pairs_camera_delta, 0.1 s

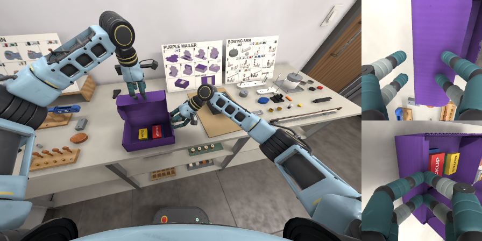R -34 15 594, -64 58 50, -74 -29 -61, 0, tips 18 -3 130, 19 9 131, -19 7 132, -19 -5 129. L -171 -122 503, -3 51 86, 20 85 -49, 45, tips 18 33 132, 19 -28 131, -19 -28 131, -19 28 131. Base. Head 0 50. Camera 548, 0 -64 -77

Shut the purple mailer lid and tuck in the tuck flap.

R: position x=+0 y=+6 z=+7 rotation rx=-0.6 ry=+0.8 rz=-0.6 thumb thumb_x=+0 thumb_y=+4 thumb_z=-1 index index_x=+0 index_y=-8 index_z=-3 middle middle_x=+0 middle_y=-11 middle_z=-4 ring ring_x=+0 ring_y=+5 ring_z=-2 | L: position x=+6 y=+40 z=-3 rotation rx=-2.1 ry=+0.4 rz=-0.3 grip=-19 thumb thumb_x=+0 thumb_y=-9 thumb_z=-2 index index_x=+0 index_y=+12 index_z=-3 middle middle_x=+0 middle_y=+12 middle_z=-3 ring ring_x=+0 ring_y=-12 ring_z=-3 | base forward=+0 left=+0 turn_left=+0.0
